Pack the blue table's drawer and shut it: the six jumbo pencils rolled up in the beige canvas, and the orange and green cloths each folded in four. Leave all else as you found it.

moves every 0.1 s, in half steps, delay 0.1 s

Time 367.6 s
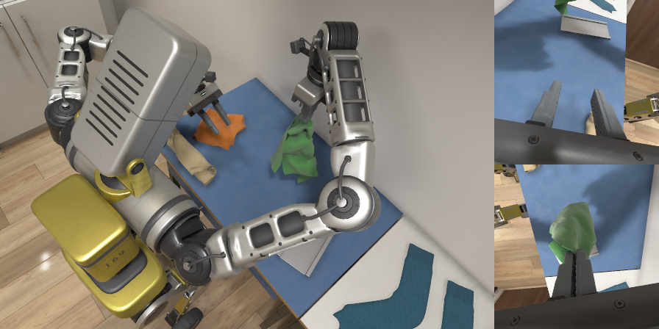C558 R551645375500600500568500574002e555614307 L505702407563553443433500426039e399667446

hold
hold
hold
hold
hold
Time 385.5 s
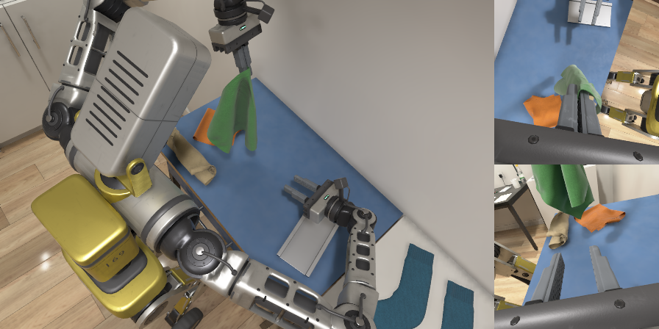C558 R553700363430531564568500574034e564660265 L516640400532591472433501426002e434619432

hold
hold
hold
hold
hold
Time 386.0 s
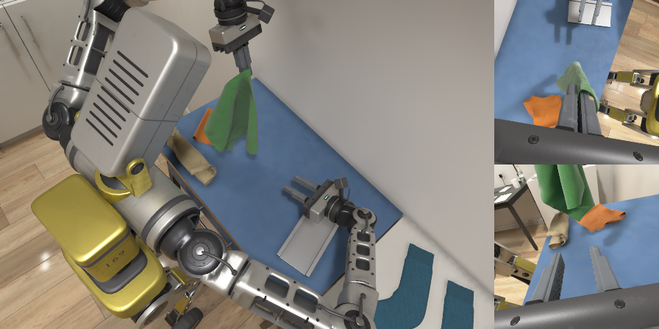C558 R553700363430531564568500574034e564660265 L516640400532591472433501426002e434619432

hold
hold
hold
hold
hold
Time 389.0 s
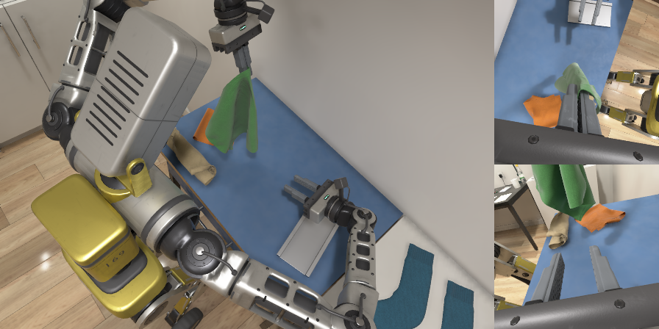C558 R553700363430531564568500574034e564660265 L516640400532591472433501426002e434619432

R497500500501500501500 L500500500504498507500
R496500501504500504500 L500502500509496516500
R493500501505500506500 L501502499513492520500
R493500501505500506500 L501502501519490524500
R491500502505500506500 L501500501520490525500
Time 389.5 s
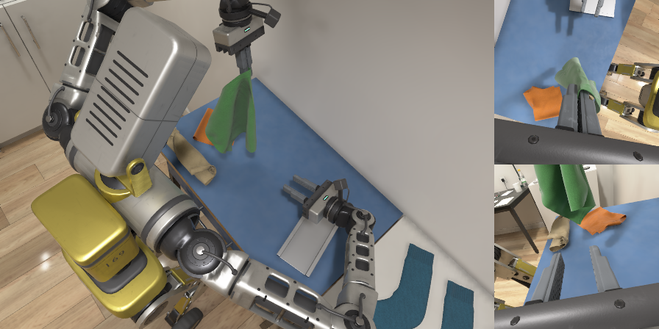C558 R552700363429527565568500574034e565661265 L516640400521596480436498423002e441614426

R493500501505500506500 L501500499517490525500e537474455
R491500502505500506500 L500502500517490525500
R491500502505500506500 L497500500519490526500
R493500504507500507500 L500500500519488526500
R494500503507500507500 L500500500519490526500e541490447
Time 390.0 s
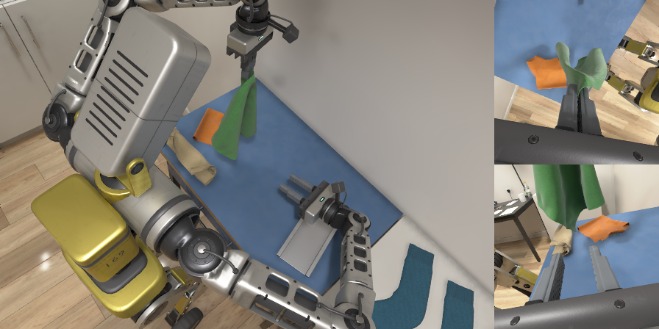C558 R550700364428519566568500574034e565662266 L516640400498600499445498417002e452610413

R493500501505500506500 L500500500519490526500e537484437
R493500501505500506500 L499500499517490525500e532476417
R493500501505500506500 L500500497515492522500e525474406
R496500501506500503500 L500496500512494516500e522482412
L499496501507496507500
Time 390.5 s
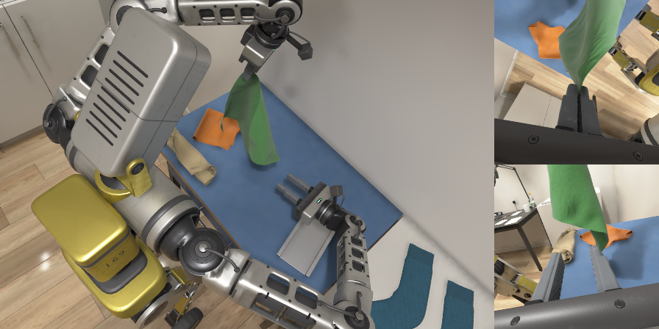C558 R548700364427512567568500574034e565663266 L516640400476596512452499412002e459605396

L500498503
L500500503e499498493
R500500500
hold
hold
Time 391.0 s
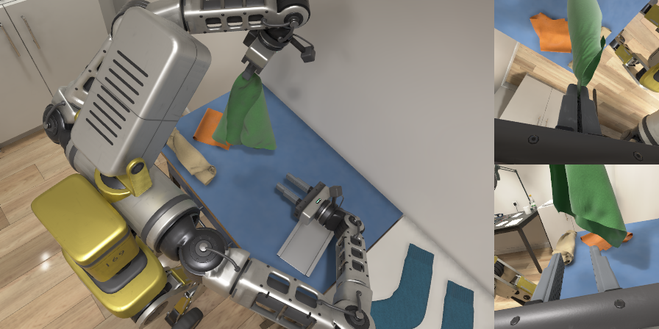C558 R548700365427510567568499574034e565663266 L516639400473595514454500411002e461604389

hold
hold
hold
hold
hold
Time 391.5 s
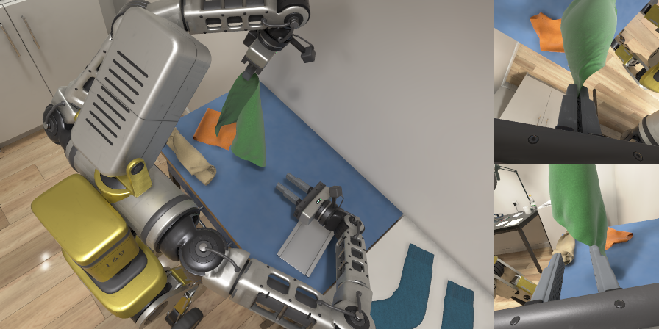C558 R548700365427510567568499574034e565663266 L516640400473595514454500411002e461604389

hold
hold
hold
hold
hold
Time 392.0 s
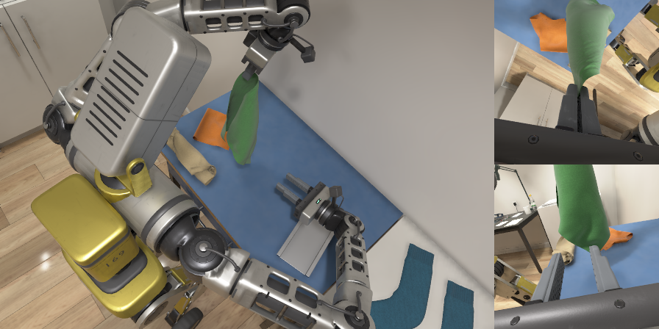C558 R548700365427510567568499574034e565663266 L516640400473595514454500411002e461604389

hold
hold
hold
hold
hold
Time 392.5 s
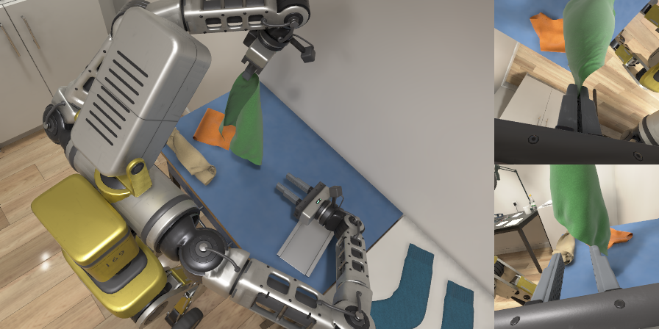C558 R548700365427510567568499574034e565663266 L516640400473595514454500411002e461604389

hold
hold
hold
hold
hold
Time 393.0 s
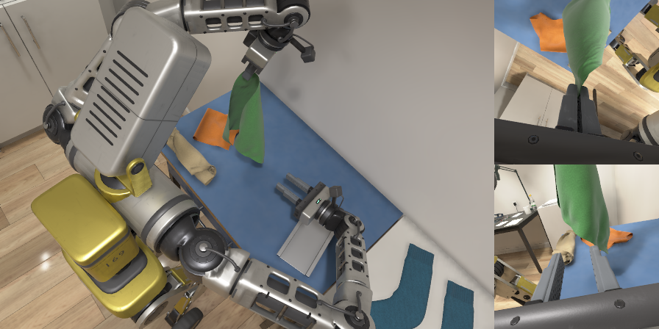C558 R548700365427510567568499574034e565663266 L516640400473595514454500411002e461604389

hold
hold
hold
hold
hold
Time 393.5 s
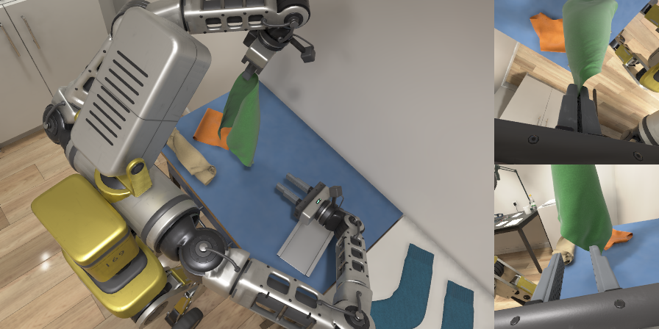C558 R548700365427510567568499574034e565663266 L516640400473595514454500411002e461604389

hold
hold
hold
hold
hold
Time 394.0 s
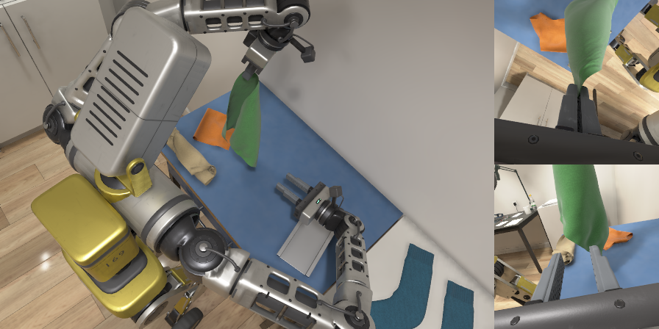C558 R548700365427510567568499574034e565663266 L516640400473595514454500411002e461604389

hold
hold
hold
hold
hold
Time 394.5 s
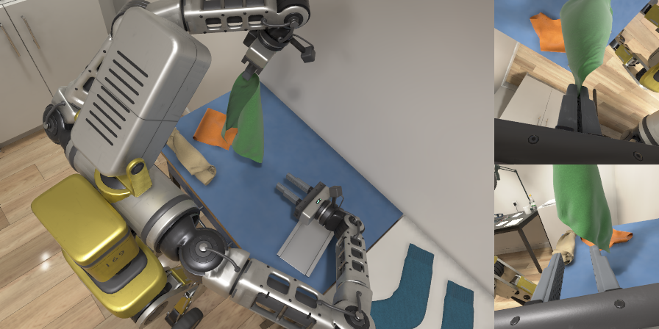C558 R548700365427510567568499574034e565663266 L516640400473595514454500411002e461604389

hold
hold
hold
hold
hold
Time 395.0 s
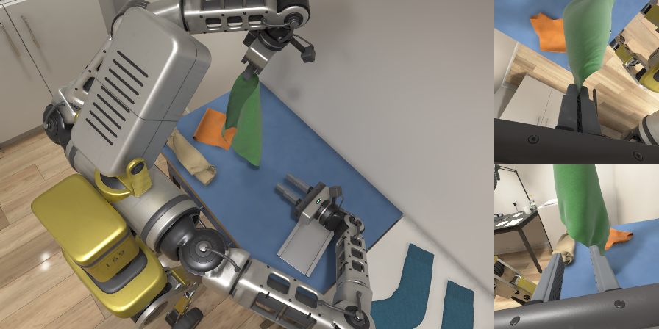C558 R548700365427510567568499574034e565663266 L516640400473595514454500411002e461604389

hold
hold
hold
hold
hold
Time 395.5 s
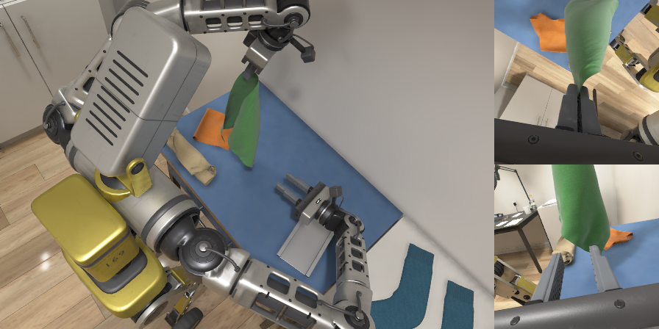C558 R548700365427510567568499574034e565663266 L516640400473595514454500411002e461604389

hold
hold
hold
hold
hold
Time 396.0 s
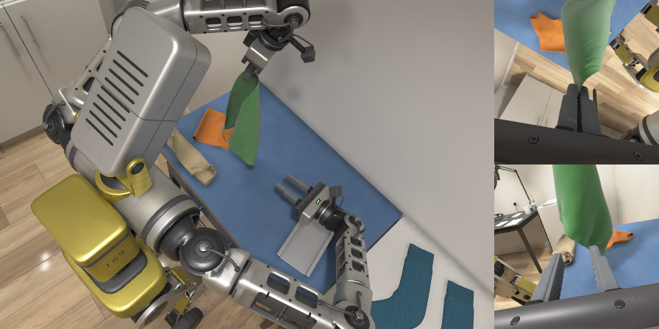C558 R548700365427510567568499574034e565663266 L516640400473595514454500411002e461604389

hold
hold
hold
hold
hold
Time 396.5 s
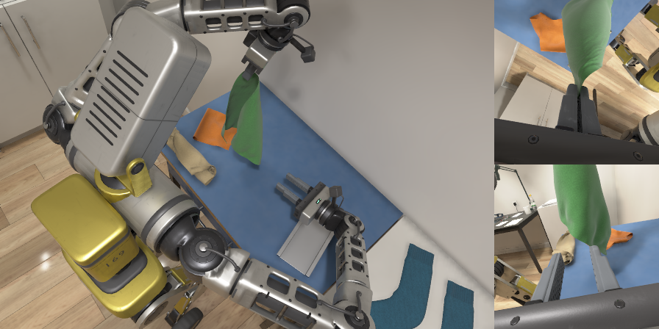C558 R548700365427510567568499574034e565663266 L516640400473595514454500411002e461604389

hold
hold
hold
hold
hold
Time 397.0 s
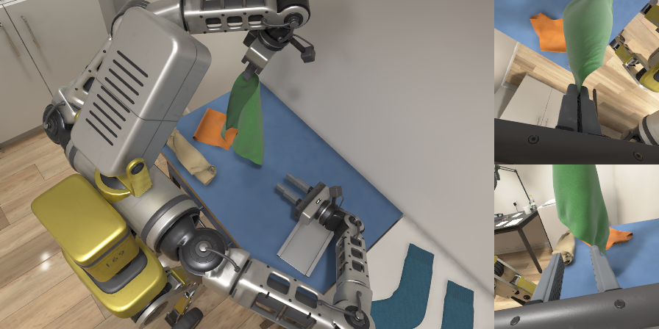C558 R548700365427510567568499574034e565663266 L516640400473595514454500411002e461604389

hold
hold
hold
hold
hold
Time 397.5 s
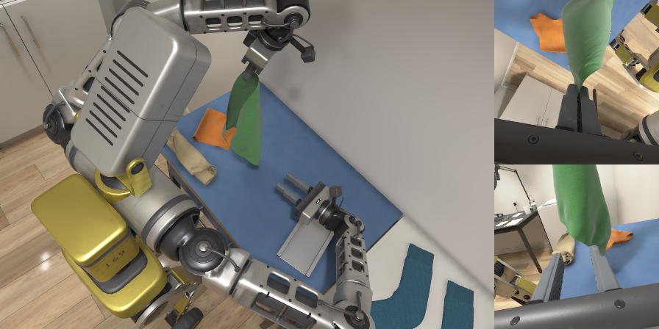C558 R548700365427510567568499574034e565663266 L516640400473595514454500411002e461604389

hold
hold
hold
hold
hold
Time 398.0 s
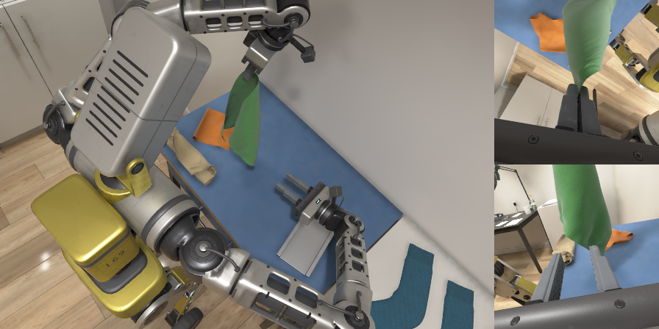C558 R548700365427510567568499574034e565663266 L516640400473595514454500411002e461604389

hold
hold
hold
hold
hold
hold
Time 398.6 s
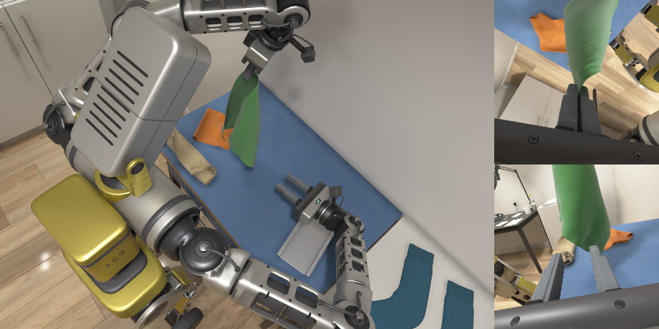C558 R548700365427510567568499574034e565663266 L516640400473595514454500411002e461604389

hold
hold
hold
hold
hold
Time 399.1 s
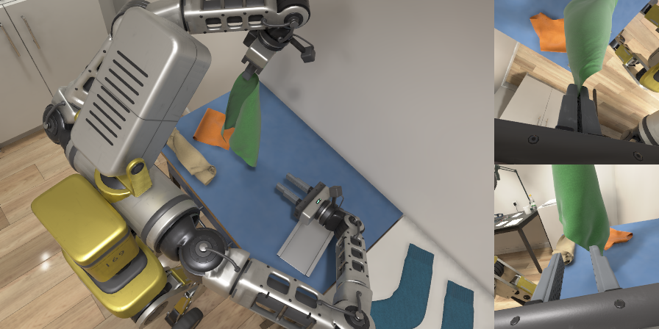C558 R548700365427510567568499574034e565663266 L516640400473595514454500411002e461604389

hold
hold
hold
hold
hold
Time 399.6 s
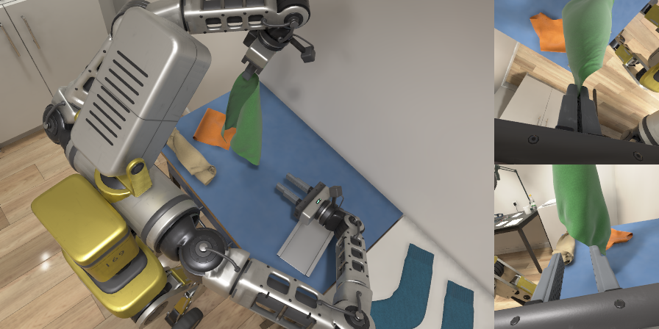C558 R548700365427510567568499574034e565663266 L516640400473595514454500411002e461604389

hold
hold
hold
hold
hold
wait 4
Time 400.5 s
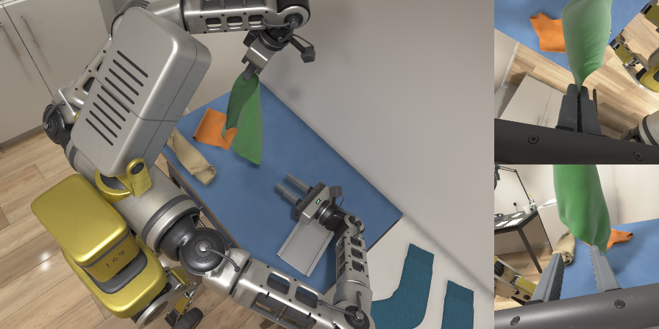C558 R548700365427510567568499574034e565663266 L516640400473595514454500411002e461604389

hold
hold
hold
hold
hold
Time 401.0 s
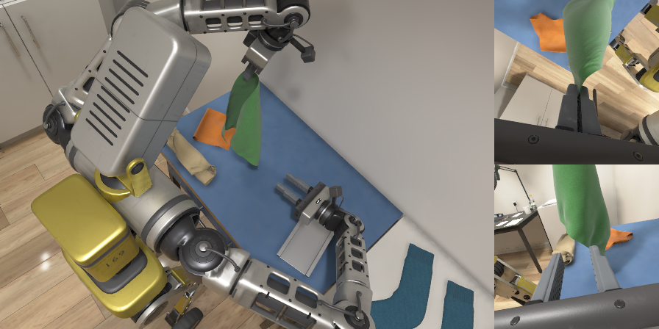C558 R548700365427510567568499574034e565663266 L516640400473595514454500411002e461604389

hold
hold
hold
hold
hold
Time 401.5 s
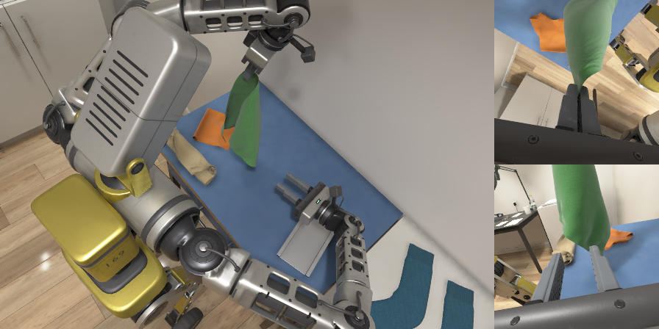C558 R548700365427510567568499574034e565663266 L516640400473595514454500411002e461604389

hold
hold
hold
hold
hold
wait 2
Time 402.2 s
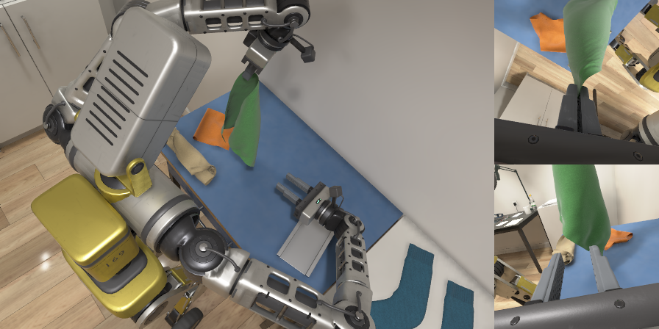C558 R548700365427510567568499574034e565663266 L516640400473595514454500411002e461604389

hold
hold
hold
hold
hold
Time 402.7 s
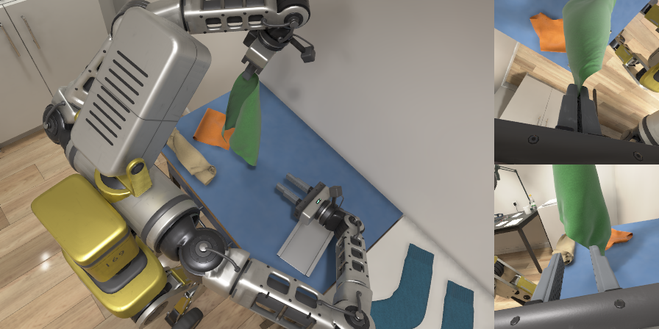C558 R548700365427510567568499574034e565663266 L516640400473595514454500411002e461604389

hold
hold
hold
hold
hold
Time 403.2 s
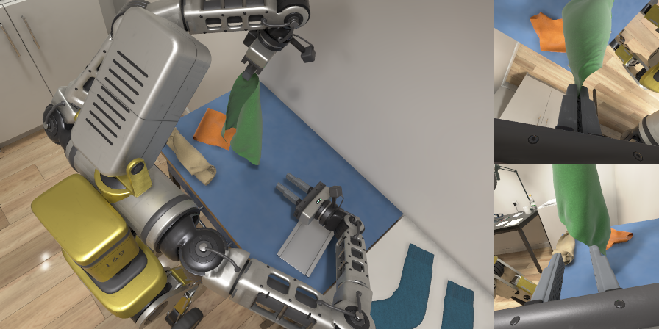C558 R548700365427510567568499574034e565663266 L516640400473595514454500411002e461604389

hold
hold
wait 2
R490500501499502501500
R479498503497506500503
R467496506497508497500
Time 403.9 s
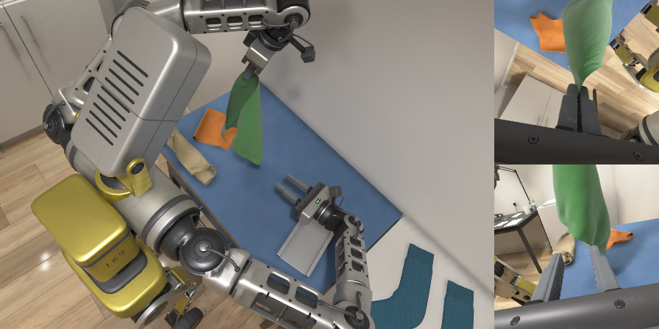C558 R546700365428511568568500573034e565663265 L516640400473595514454500411002e461604389

R454494509497510497505
R446494509497514497500
R441494510496516496500
R443494514496516496500
R442496520494516497500
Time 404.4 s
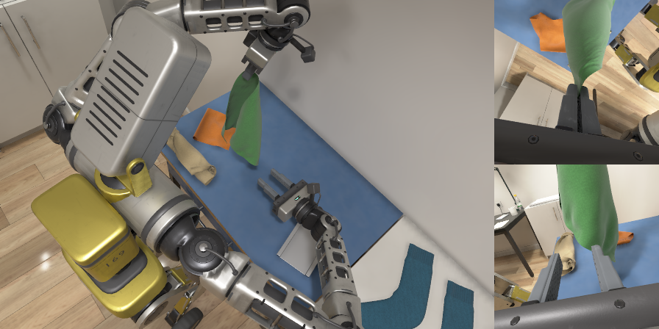C558 R534698367436515575576500565039e561663259 L516640400473595514454500411002e461604389

R446498527493520495500
R452496533493524495500
R457496536494526497500
R463498534494524497500
R473502524494518497500
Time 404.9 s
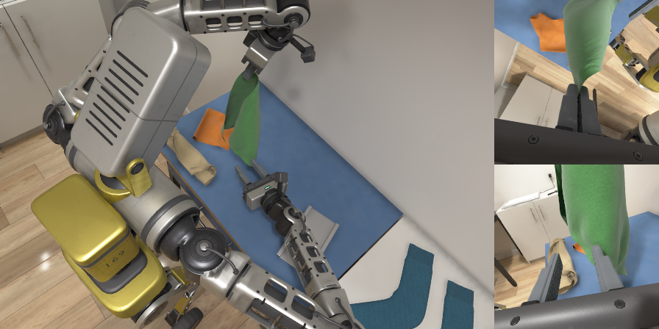C558 R518697376455522586589500546039e564665263 L516640400473595514454500411002e461604389

R482500516497510497500
R491500508500506500500
hold
R501500499500500500500
hold
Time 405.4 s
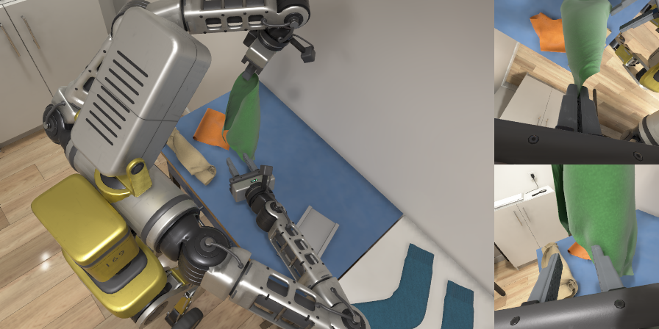C558 R515697379462524589592500540039e565667266 L516640400473595514454500411002e461604389

hold
hold
hold
hold
hold
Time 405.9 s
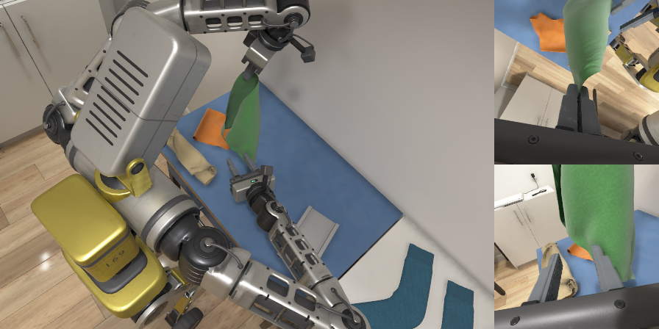C558 R515697379461524589592500540039e565667266 L516640400473595514454500411002e461604389

hold
hold
hold
hold
hold
